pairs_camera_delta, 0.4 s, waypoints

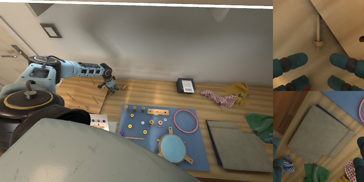R 542 226 362, 0 53 85, -52 -72 46, 112, tips 19 -66 131, 19 66 131, -19 66 131, -19 -66 131. L -198 -14 840, 0 54 84, -68 -61 39, 26, tips 19 21 109, 19 -21 109, -19 -21 109, -19 21 109. Base. Head 29 57. Camera 750, 0 -54 -84

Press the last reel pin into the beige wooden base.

R: position x=+0 y=+0 z=+0 index index_x=+0 index_y=+0 index_z=+0 ring ring_x=+0 ring_y=+0 ring_z=+0 | L: position x=+7 y=+11 z=+28 rotation rx=-0.1 ry=+0.0 rz=+0.0 grip=-6 thumb thumb_x=+0 thumb_y=-3 thumb_z=+0 index index_x=+0 index_y=+3 index_z=+0 middle middle_x=+0 middle_y=+3 middle_z=-1 ring ring_x=+0 ring_y=-3 ring_z=-1 | base forward=+0 left=+0 turn_left=+0.0 | head pan=+0.0 tilt=-0.1
